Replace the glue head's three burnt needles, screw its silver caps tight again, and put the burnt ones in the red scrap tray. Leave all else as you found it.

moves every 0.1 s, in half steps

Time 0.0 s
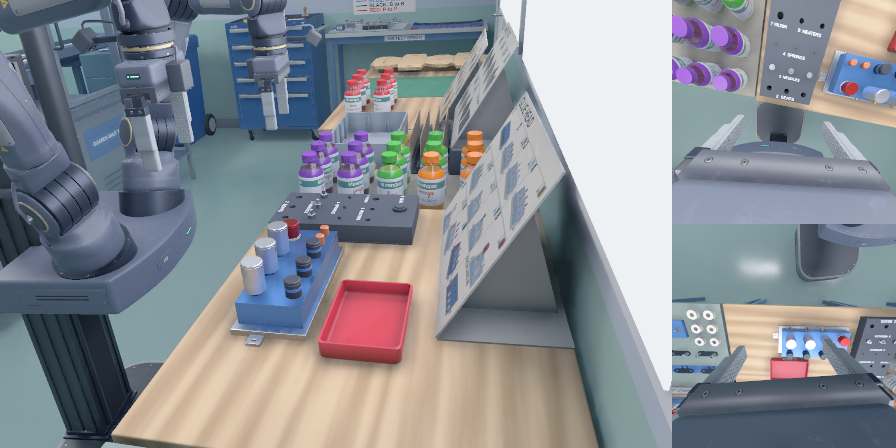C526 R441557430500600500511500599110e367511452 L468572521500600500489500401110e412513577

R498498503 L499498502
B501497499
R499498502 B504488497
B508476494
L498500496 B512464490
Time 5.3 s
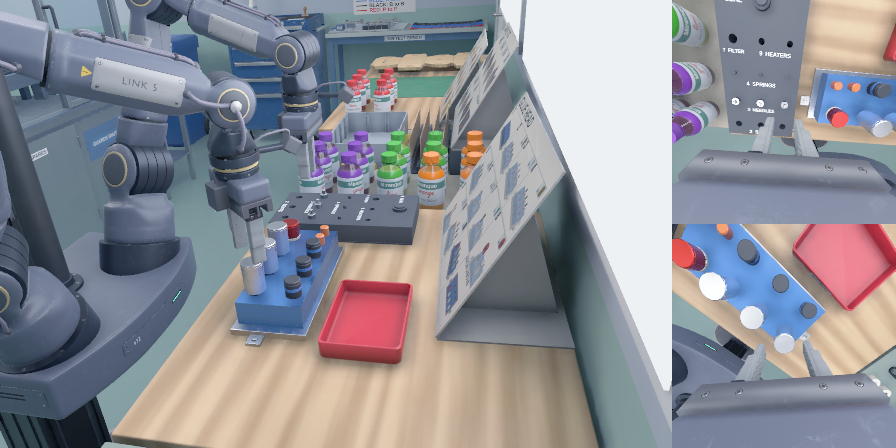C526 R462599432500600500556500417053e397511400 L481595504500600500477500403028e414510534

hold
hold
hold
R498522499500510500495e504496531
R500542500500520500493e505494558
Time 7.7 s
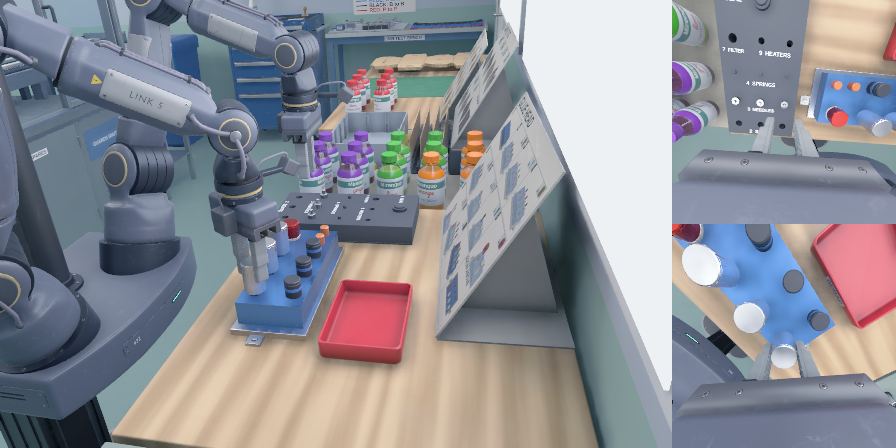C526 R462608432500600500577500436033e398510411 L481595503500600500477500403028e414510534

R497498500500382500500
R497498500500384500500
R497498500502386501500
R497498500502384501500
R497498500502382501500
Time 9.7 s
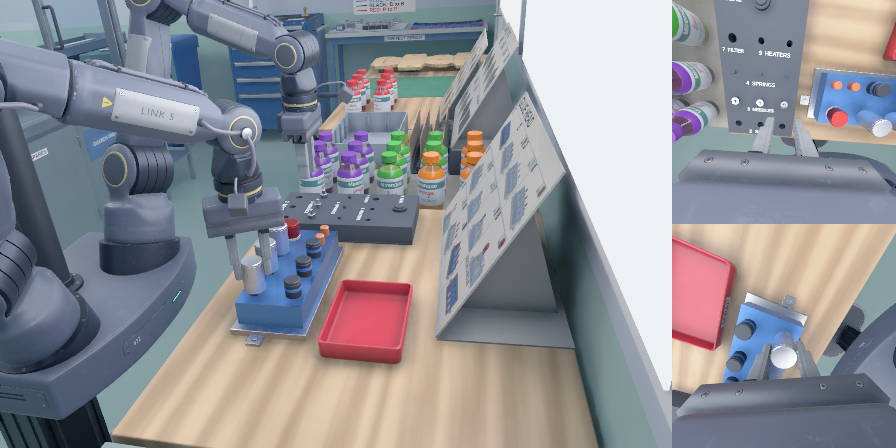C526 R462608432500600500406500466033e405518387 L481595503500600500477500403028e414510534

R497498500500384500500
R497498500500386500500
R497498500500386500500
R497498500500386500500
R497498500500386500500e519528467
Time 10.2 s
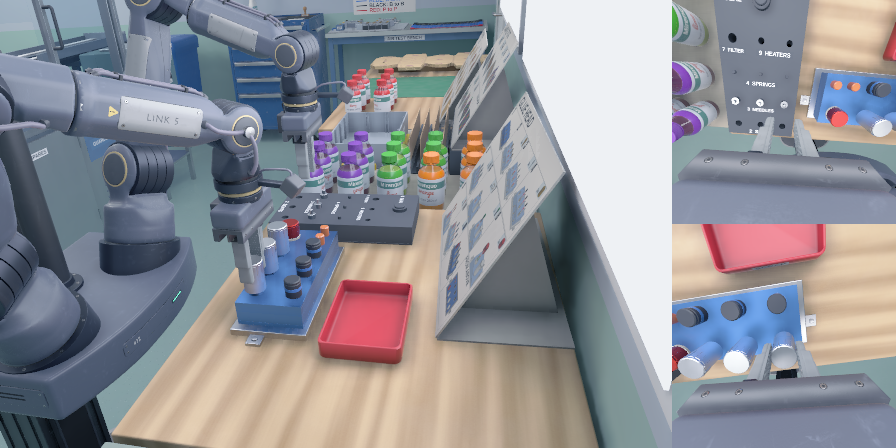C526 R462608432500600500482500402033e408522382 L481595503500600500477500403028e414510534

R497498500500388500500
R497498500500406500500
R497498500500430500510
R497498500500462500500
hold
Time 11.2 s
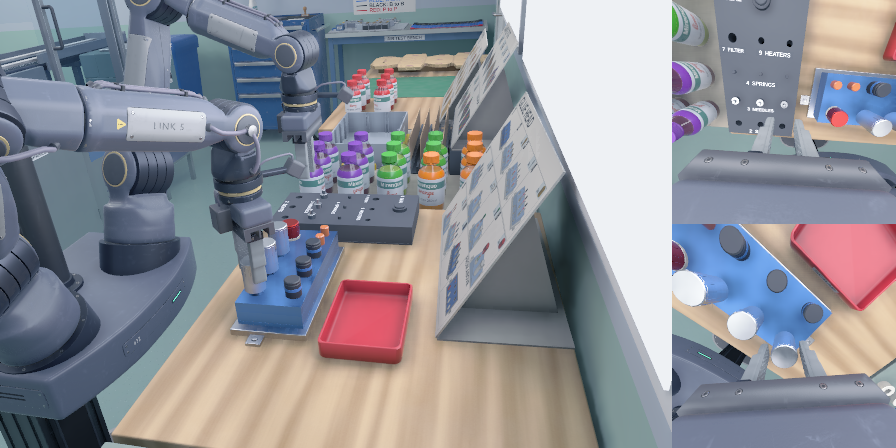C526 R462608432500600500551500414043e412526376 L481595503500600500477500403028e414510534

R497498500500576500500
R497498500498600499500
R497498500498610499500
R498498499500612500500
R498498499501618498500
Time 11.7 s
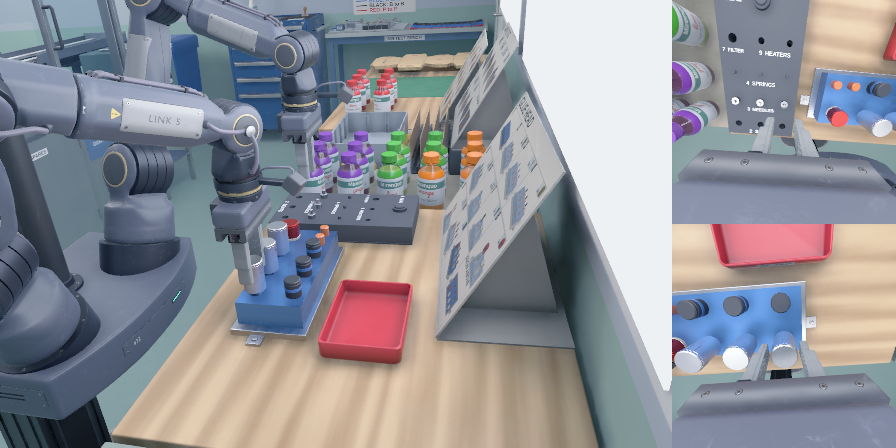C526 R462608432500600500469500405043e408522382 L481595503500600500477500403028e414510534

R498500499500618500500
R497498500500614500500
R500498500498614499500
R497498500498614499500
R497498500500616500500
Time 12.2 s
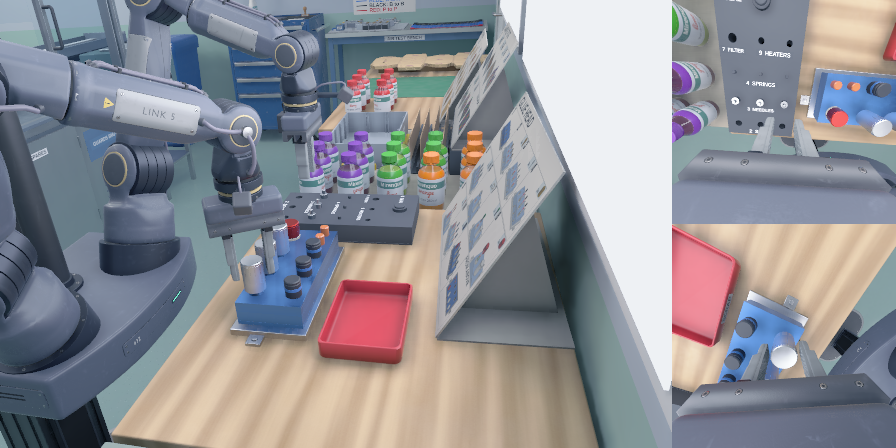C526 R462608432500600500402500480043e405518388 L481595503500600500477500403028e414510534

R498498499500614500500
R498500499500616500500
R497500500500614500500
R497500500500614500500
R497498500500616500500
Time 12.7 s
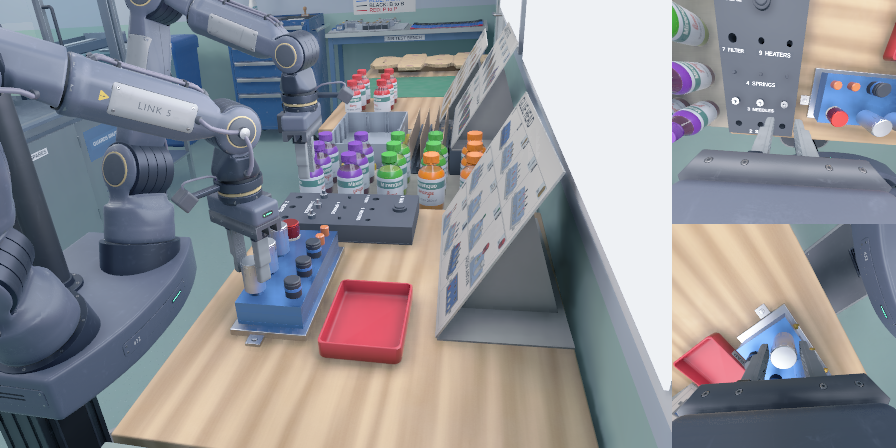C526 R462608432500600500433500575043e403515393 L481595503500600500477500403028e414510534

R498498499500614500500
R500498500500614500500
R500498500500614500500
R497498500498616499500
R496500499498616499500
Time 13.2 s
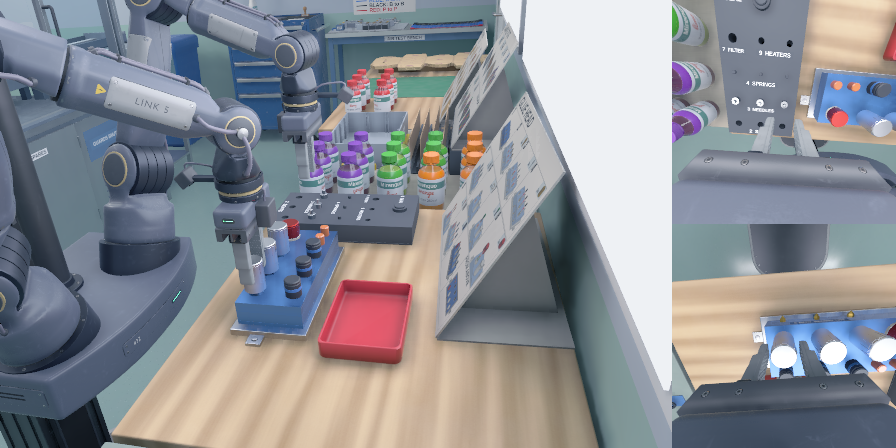C526 R462607432500600500531500595043e401513399 L481595503500600500477500403028e414510534

R497500500500614500500
R498498499500616500500e496496515
R500498500500618500500
R498500499500616500500
R497500500498614499500
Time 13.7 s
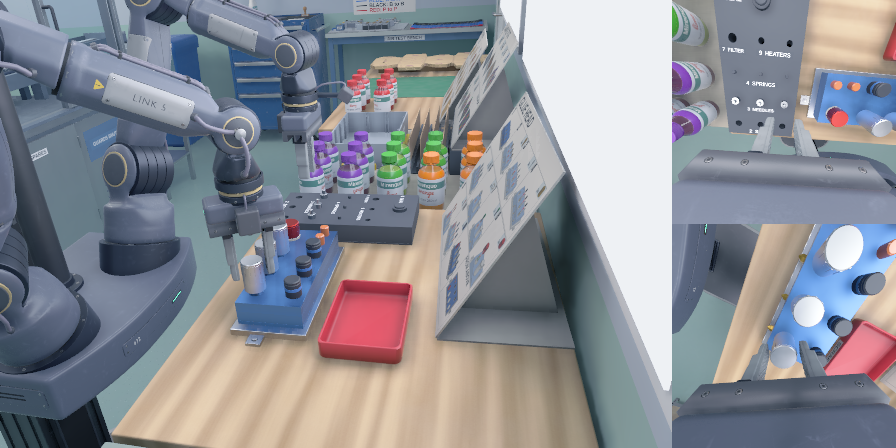C526 R462608432499600500598501521043e400511404 L481595503500600500477500403028e414510534

R497498500498612499500
R497498500501614498500
R498498499501616498500
R498500499500612500500
R498500499500592500500
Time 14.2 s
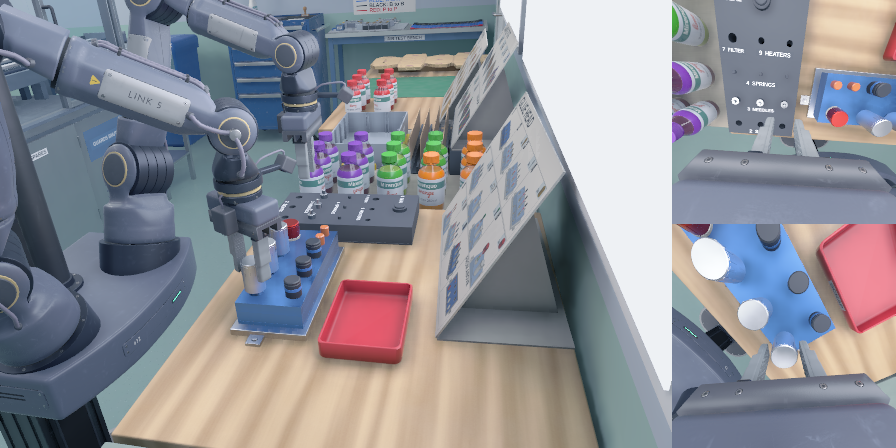C526 R462608432500600500568500427043e398510410 L481595503500600500477500403028e414510534

R497498500500568500500e495498529
R497498500498538499500
R499498502498514499500
R498500499
hold
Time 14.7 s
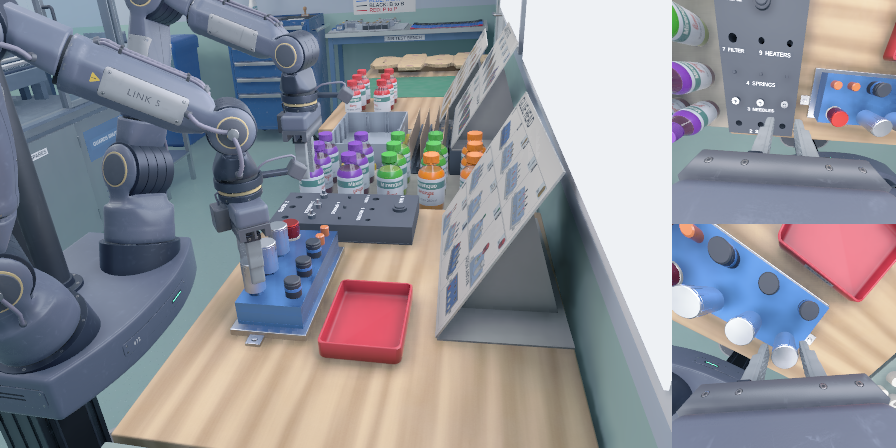C526 R462608432500600500542500409043e397509414 L481595503500600500477500403028e414510534

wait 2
R498498499500500500460
R498498499500500500460
R498498499500500500460
R497498500500500500464
hold
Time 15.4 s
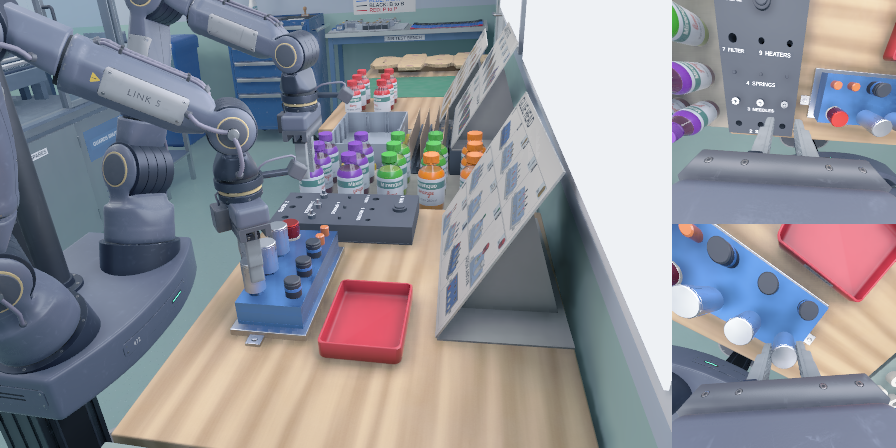C526 R462608432500600500542500409033e397509414 L481595503500600500477500403028e414510534

hold
R497498500500478500500
R497498500500442500500
R497498500500410500500
R497498500500392500500
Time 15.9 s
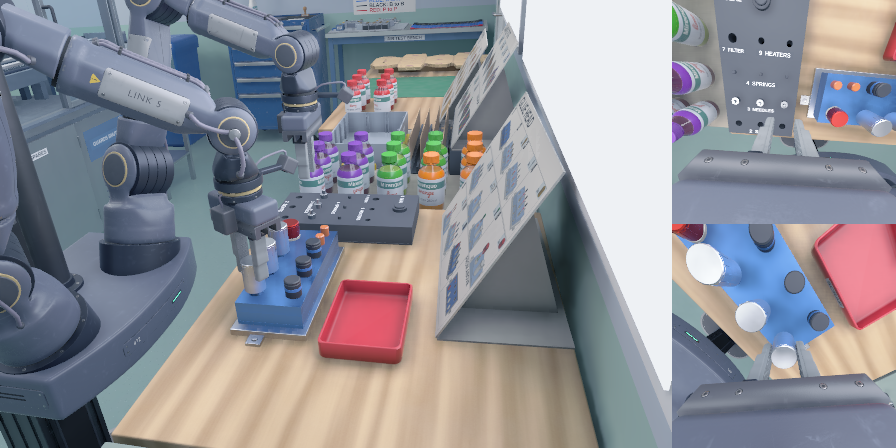C526 R462608432500600500578500438033e397510412 L481595503500600500477500403028e414510534

R497498500500388500500
R497498500500386500500
R497498500500386500500
R497498500500384500500
R497498500500386500500
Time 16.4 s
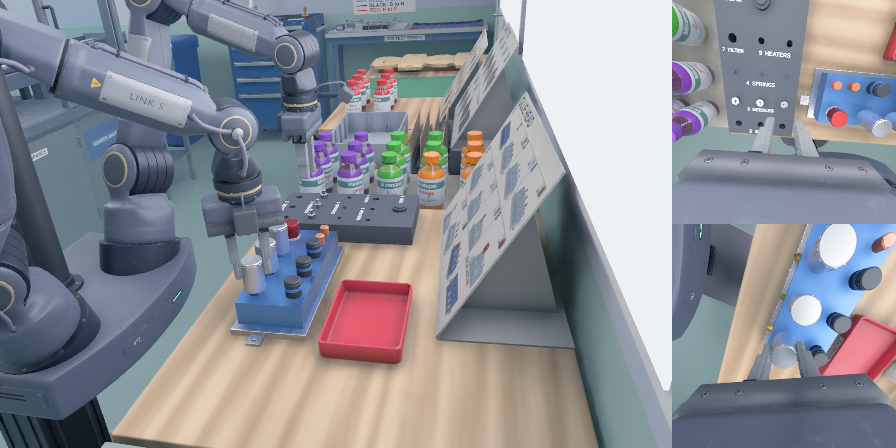C526 R462607432501600500593499536033e399511405 L481595503500600500477500403028e414510534

R497498500499384502500
R497498500499386502500
R497498500500382500500
R497498500499384502500
R497498500499382502500
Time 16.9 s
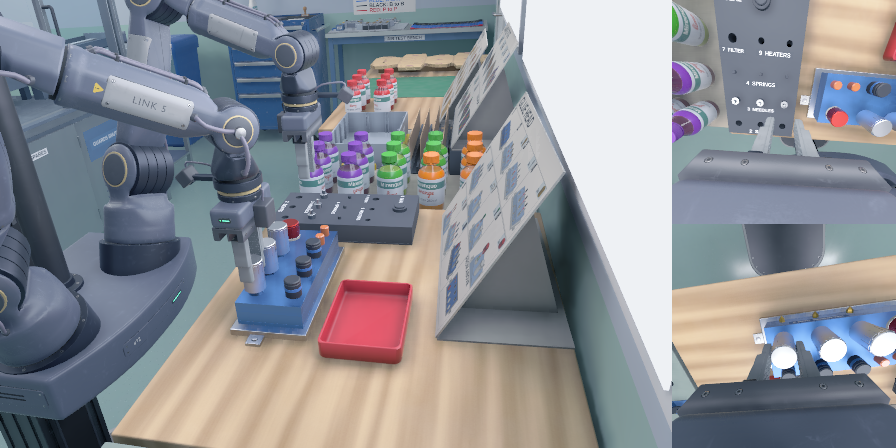C526 R462607432500600500517500599033e401512399 L481595503500600500477500403028e414510534

R497498500500384500500
R497498500499384502500
R497498500499384502500
R497498500500384500500
R497498500500384500500
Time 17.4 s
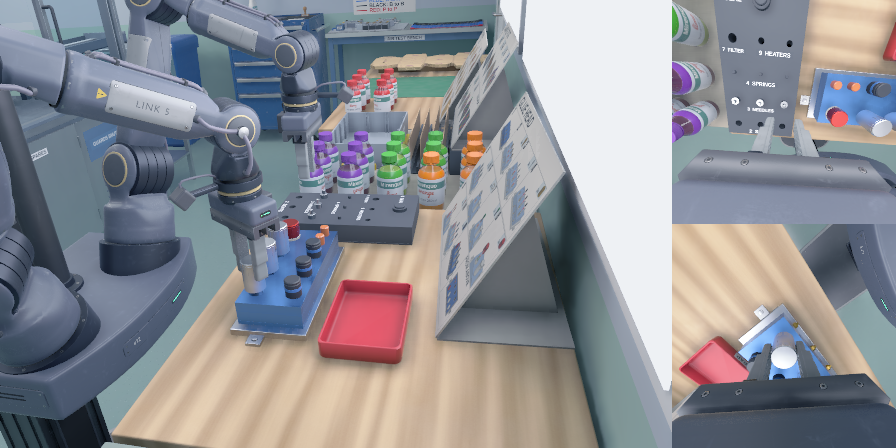C526 R462607432500600500423500564033e402514394 L481595503500600500477500403028e414510534

R497498500500384500500
R497498500500384500500
R497498500500386500500
R497498500500384500500
R497498500500384500500
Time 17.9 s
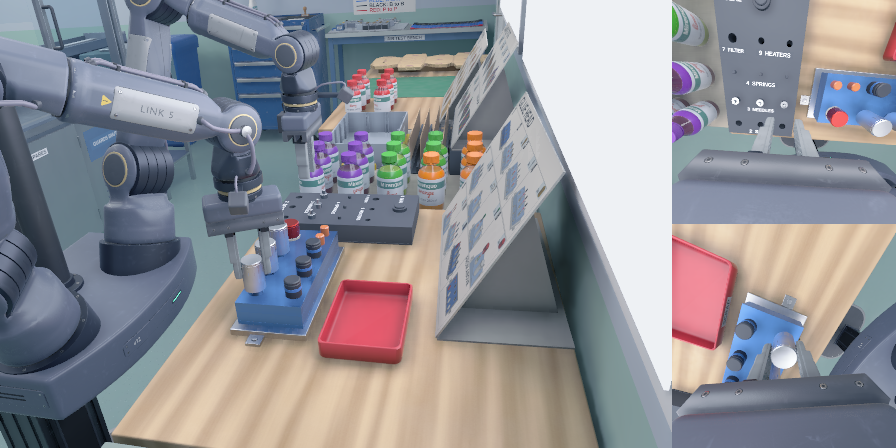C526 R462607432500600500406500465033e405517389 L481595503500600500477500403028e414510534

R497498500500386500500
R497498500500386500500
R497498500500382500500
R497498500500384500500
R497498500500386500500
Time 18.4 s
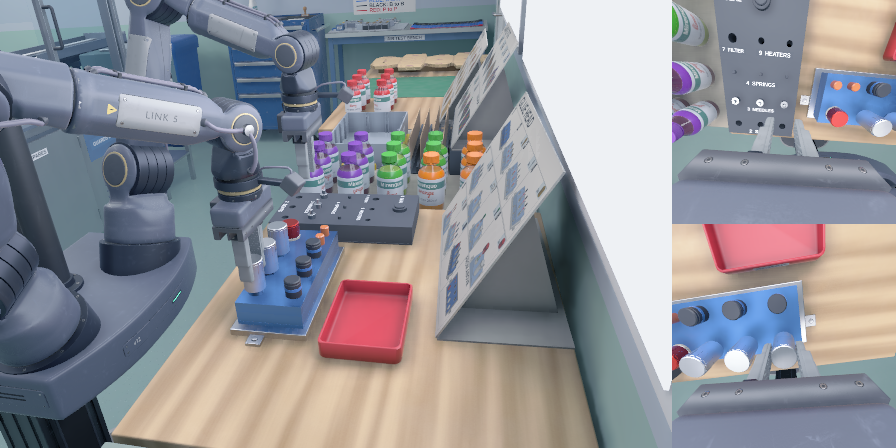C526 R462607432500600500482500402033e407521383 L481595503500600500477500403028e414510534

R497498500500386500500
R497498500500396500500
R497498500500416500500
R497498500500446500510
R497500500500476500500
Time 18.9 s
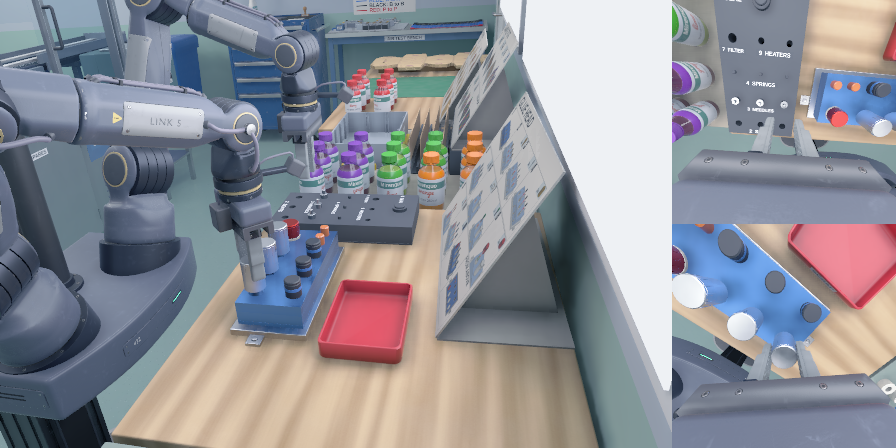C526 R462607432500600500552500415033e410524379 L481595503500600500477500403028e414510534

hold
hold
hold
hold
R498498499500522500500
R498498499500558500500
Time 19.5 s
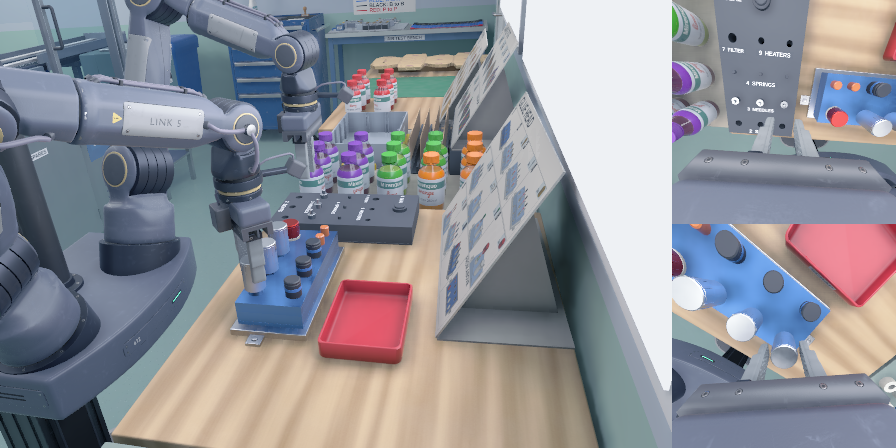C526 R462607431500600500544500410043e410524379 L481595503500600500477500403028e414510534

R497498500500590500500
R497498500500608500500
R499498502500612500500
R500498500500614500500
R498498499498616499500
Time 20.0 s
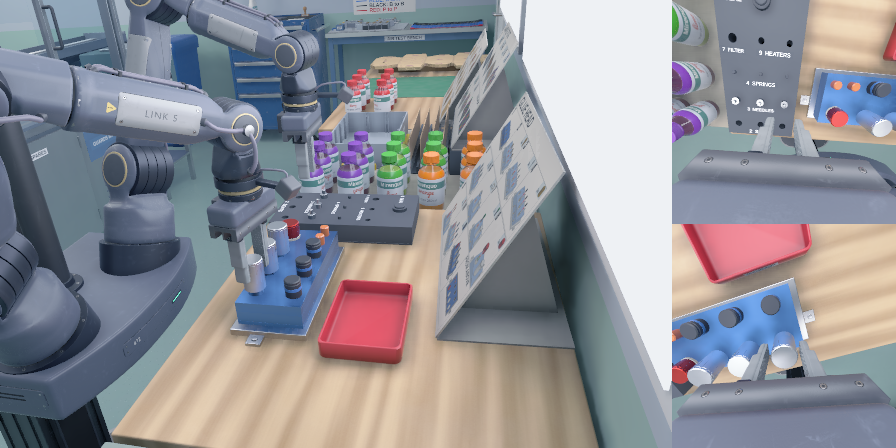C526 R463607432500600500449500414043e407520384 L481595503500600500477500403028e414510534

R497498500498614499500
R497500500500614500500
R498500499500614500500
R498498499500616500500
R497498500500614500500
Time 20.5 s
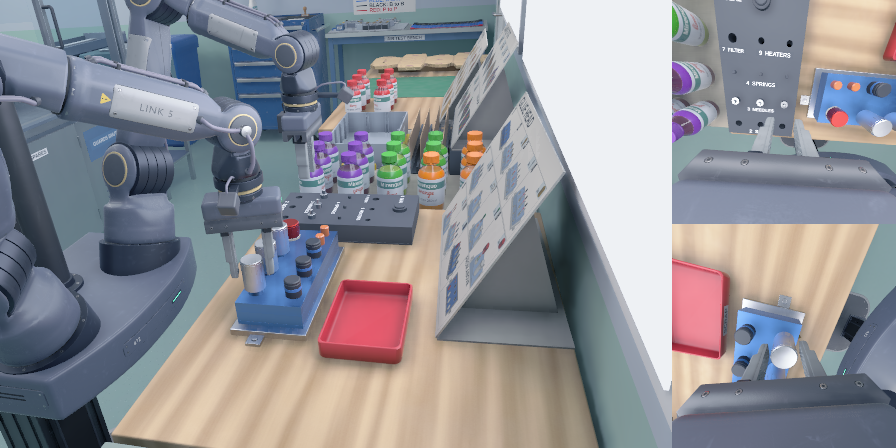C526 R462607432500600500400500501043e404516390 L481595503500600500477500403028e414510534

R497498500500614500500
R497500500498614499500
R497498500498614499500
R498498499500616500500
R498498499500614500500
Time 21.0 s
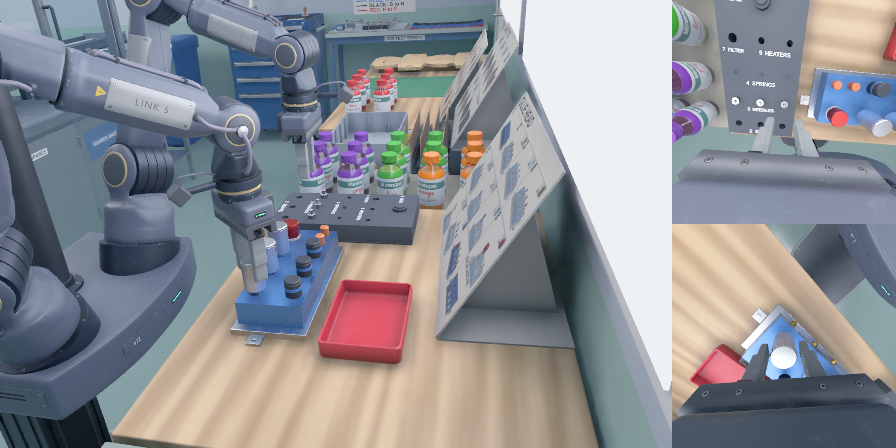C526 R462607431500600500450500586043e402514395 L481595503500600500477500403028e414510534

R498500499500616500500
R499500502500616500500
R497498500500616500500
R497498500500616500500
R498498499500616500500
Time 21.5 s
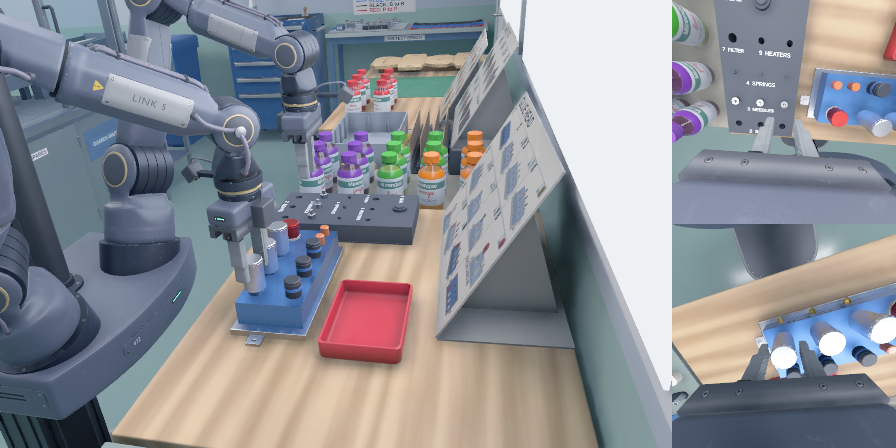C526 R462607432500600500549500587043e400512401 L481595503500600500477500403028e414510534

R498500499500614500500
R498500499498616499500
R497500500498614499500
R497498500500616500500
R497498500500616500500
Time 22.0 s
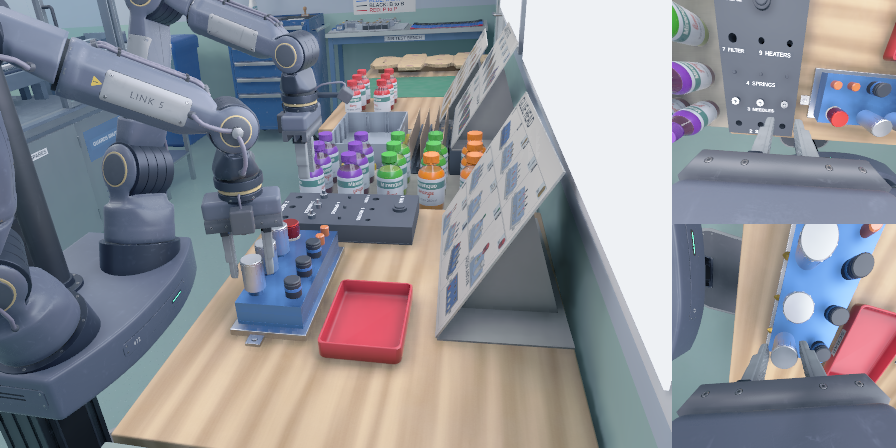C526 R462607432500600500600500501043e399510407 L481595504500600500477500403028e414510534

R498498499500616500500e496496518
R498498499498616499500
R498500499498616499500
R497500500498604499500
R497500500500580500500e493498528
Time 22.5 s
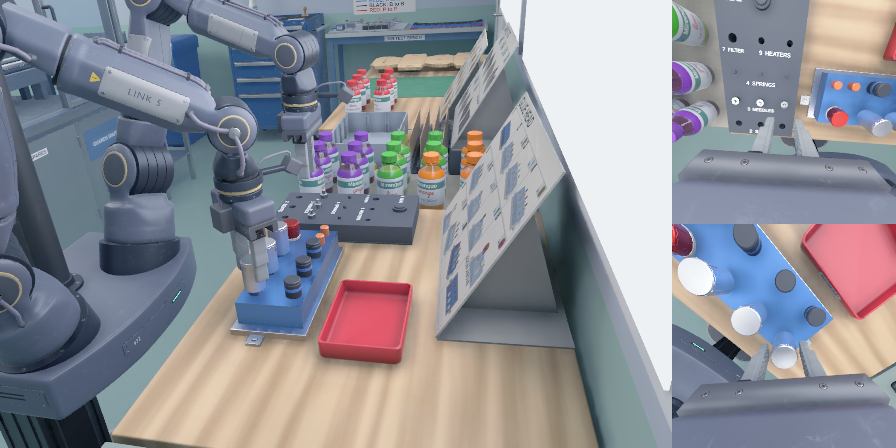C526 R462607432500600500556500417043e397509413 L481595504500600500477500403028e414510534

R498498499501552498500e493498528
R498498499501524498500
R497498500500506500500
hold
hold
R498500499500500500460
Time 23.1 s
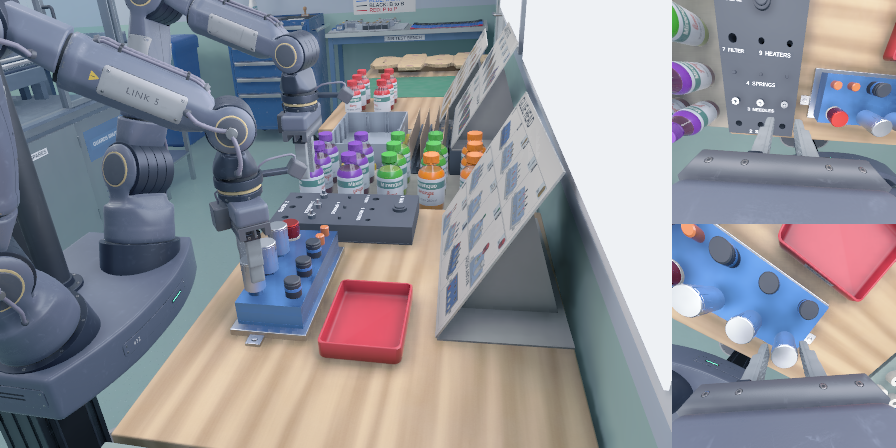C526 R462607432500600500542500409043e396509417 L481595504500600500477500403028e414510534

R498500499500500500460
R498498499500500500460
hold
R498498499498500499467
hold
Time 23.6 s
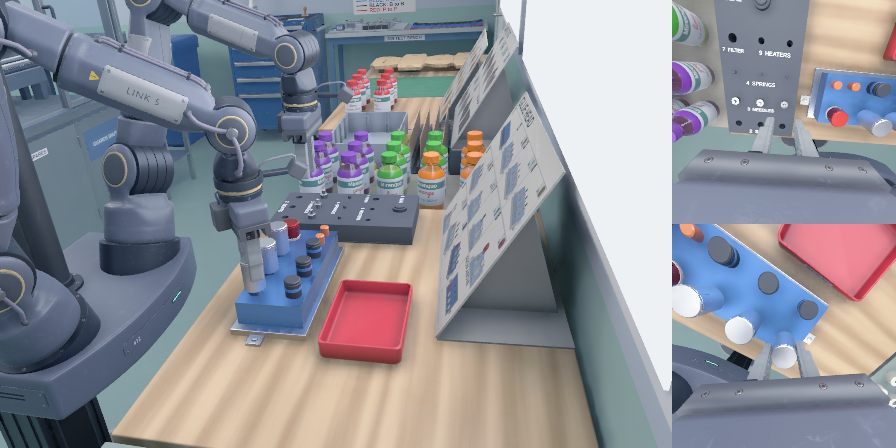C526 R462607432500600500542500409032e396509417 L481595503500600500477500403028e414510534

R497498500500478500500
R497498500500442500500
R497498500500410500500
R497498500500394500500
R497498500500388500500
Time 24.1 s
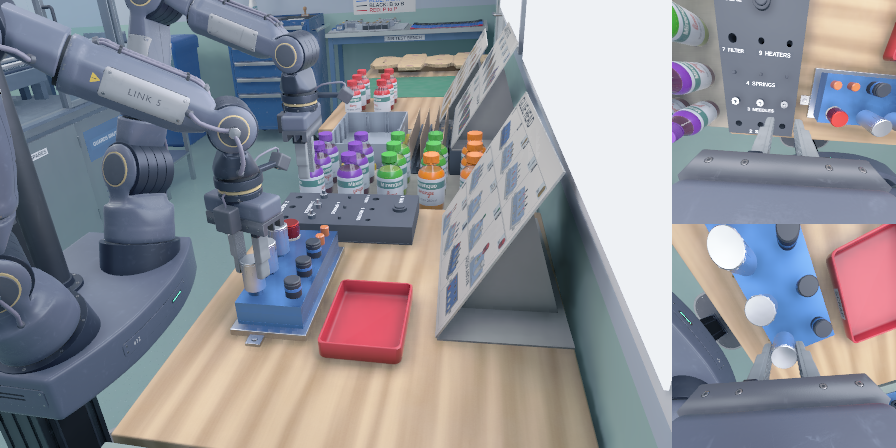C526 R462607432500600500589500455032e397509412 L481595503500600500477500403028e414510534

R497498500500386500500
R497498500502386501500
R497498500502386501500
R497498500502384501500
R497498500502386501500
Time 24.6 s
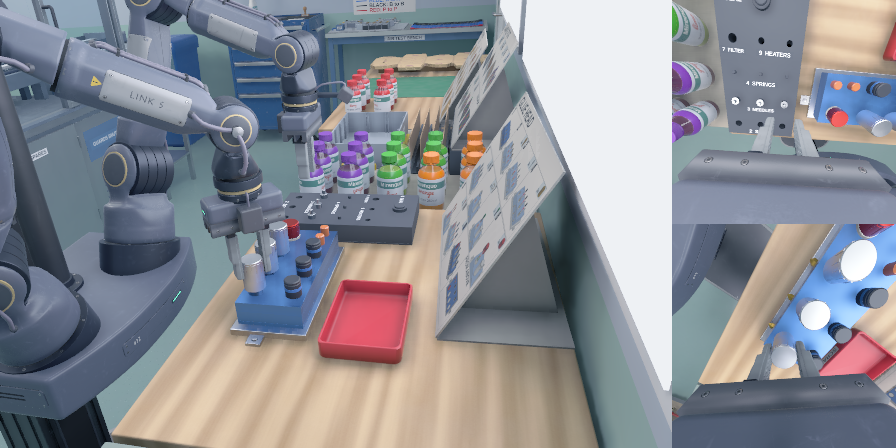C526 R462607432500600500584500554032e399511405 L481595503500600500477500403028e414510534

R497496500502384501500
R497496500502386501500
R497496500502384501500
R497496500502384501500
R497496500499384502500
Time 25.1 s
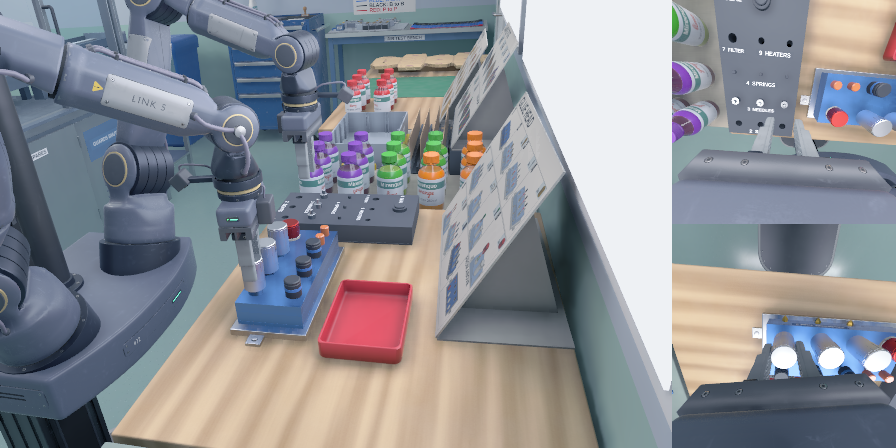C526 R462607432501600500495500600032e400512399 L481595503500600500477500403028e414510534

R497496500499384502500
R497496500499386502500
R497496500499382502500
R497496500499384502500
R497496500500386500500
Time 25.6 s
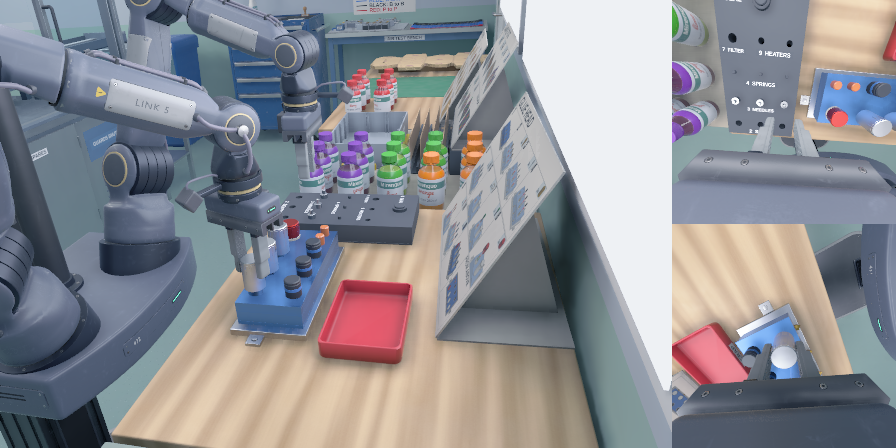C526 R462607432500600500411500546032e402514394 L481595503500600500477500403028e414510534

R497496500500384500500
R497496500499386502500
R497496500500386500500
R497496500500384500500
R497496500500386500500
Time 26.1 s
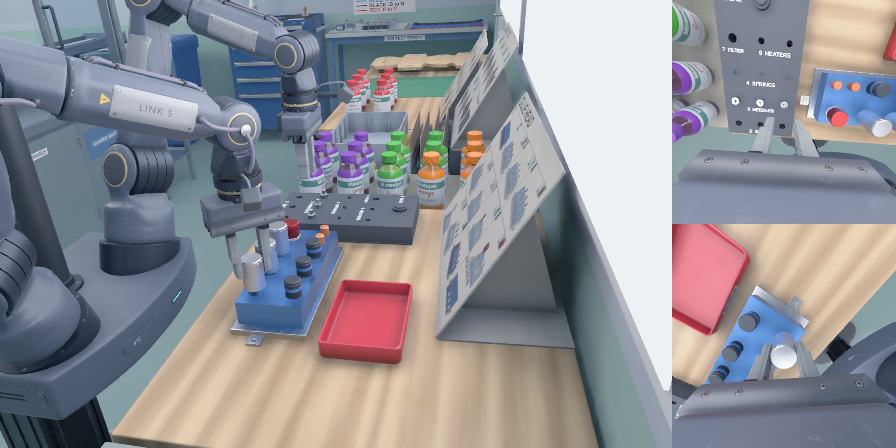C526 R462607432500600500415500447032e404517389 L481595503500600500477500403028e414510534

R497496500500384500500
R497494500500384500500
R497494500500384500500
R497494500500386500500
R497494500500386500500
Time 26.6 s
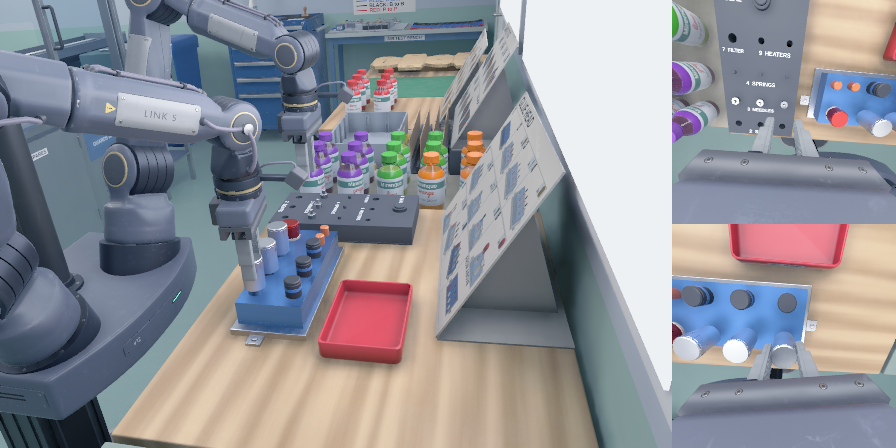C526 R462607432500600500503500400032e407520383 L481595503500600500477500403028e414510534

R497494500500398500500
R497494500500416500500
R498498499500446500500
R498500499500476500500
hold
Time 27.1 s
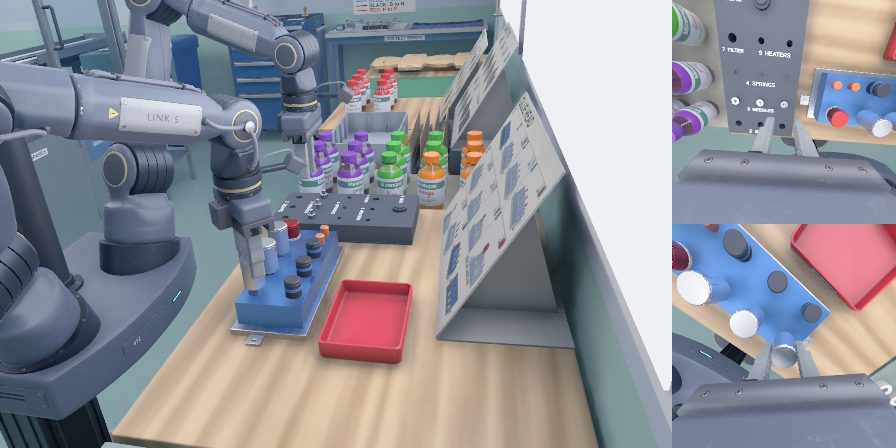C526 R462606432500600500553500415032e409523380 L481595503500600500477500403028e414510534

hold
R497478500
R497456500
R499440502
R497434498500502500500 L497498498
